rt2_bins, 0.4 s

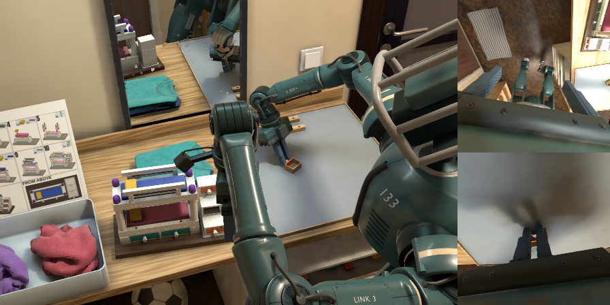R 301 -522 27, -38 30 -88, -62 -78 0, 10. L 406 95 435, 0 0 -100, 0 -100 0, 110. Base. Camera 337 821 1205, 8 -75 -65, -100 -9 -1

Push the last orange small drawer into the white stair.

0 128 128 156 128 128 128 254 128 128 128 128 128 128 0 128 128 128
